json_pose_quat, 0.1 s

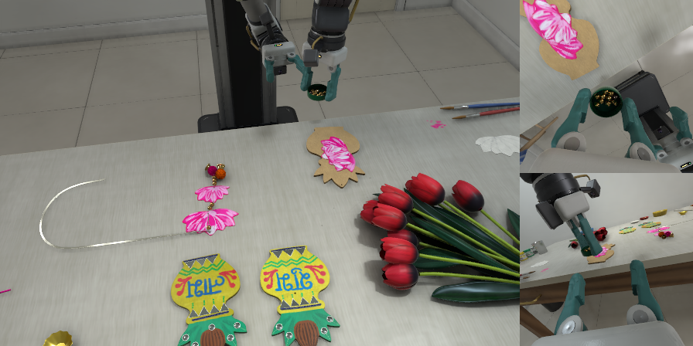R 392 54 802, 100 9 0, 9 -100 0, 64. L 489 98 821, 10 -10 -99, -74 -67 0, 43. Camera 1174 -99 1311, -69 7 -72, 14 99 -3
{"right": {"position": [0.392, 0.054, 0.802], "rotation": [0.034, -0.706, -0.031, -0.706], "gripper": 0.064}, "left": {"position": [0.489, 0.098, 0.821], "rotation": [0.027, 0.911, -0.405, 0.066], "gripper": 0.043}}

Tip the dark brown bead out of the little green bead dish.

{"left": {"position": [0.481, 0.087, 0.821], "rotation": [0.033, 0.875, -0.480, 0.063], "gripper": 0.041}}
